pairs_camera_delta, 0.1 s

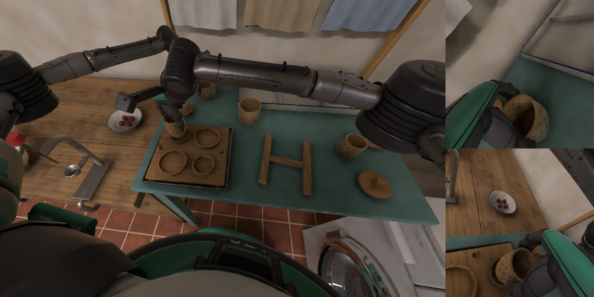R -138 -79 458, 3 55 83, -65 -62 44, 49, tips 15 15 124, 24 79 125, 6 79 125, -10 42 56, -22 42 51. L -69 -249 632, 2 55 83, -49 73 -47, 69, tips 15 -4 124, 24 -88 125, 6 -87 125, -10 -43 55, -22 -41 51. Base. Head 14 52. Camera 433, -2 -55 -83

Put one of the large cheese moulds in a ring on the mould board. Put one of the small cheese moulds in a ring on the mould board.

R: position x=-1 y=+6 z=+7 rotation rx=+0.0 ry=-0.4 rz=+0.3 grip=-15 thumb thumb_x=+1 thumb_y=+13 thumb_z=-1 index index_x=+0 index_y=-5 index_z=+0 middle middle_x=+0 middle_y=-8 middle_z=-2 ring ring_x=-1 ring_y=+0 ring_z=+1 little little_x=+0 little_y=+0 little_z=+0 | L: position x=+0 y=+0 z=+0 grip=-15 thumb thumb_x=+1 thumb_y=-14 thumb_z=+0 index index_x=+0 index_y=+6 index_z=+0 middle middle_x=+0 middle_y=+9 middle_z=-1 ring ring_x=+0 ring_y=+0 ring_z=+0 little little_x=+0 little_y=+0 little_z=+0 | base forward=+0 left=+0 turn_left=+0.0 | head pan=-0.1 tilt=+0.0
